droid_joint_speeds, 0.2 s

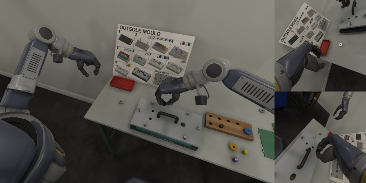R joints 27 86 -91 87 109 -55 -38, 456 31 139, 0 4 -100, -1 100 4, 12, tips 15 34 123, 23 61 125, 6 60 125, -10 42 57, -22 41 52. L joints 71 64 -54 79 83 -92 -47, 486 402 162, 0 0 -100, -71 71 0, 24, tips 15 -27 125, 23 -66 125, 7 -66 125, -10 -40 66, -21 -39 59. Torso joints 571. Base. Camera 106 28 608, 60 22 -77, 34 -94 0

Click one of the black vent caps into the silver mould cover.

[-0.49, -0.21, -0.15, -0.37, 0.03, 0.09, -0.41, 1.00, 0.000, 0.000, 0.000, 0.000, 0.000, 0.000, 0.000, 0.000, 0.000, 0.000, 0.000, 0.000, 0.000, 0.000, 0.000, 0.00, 0.03, 0.01, 0.01, 0.02, -0.02, 0.03, 0.75, 0.000, 0.000, 0.000, 0.000, 0.000, 0.000, 0.000, 0.000, 0.000, 0.000, 0.000, 0.000, 0.000, 0.000, 0.000, -0.013, 0.000, 0.000, 0.00]
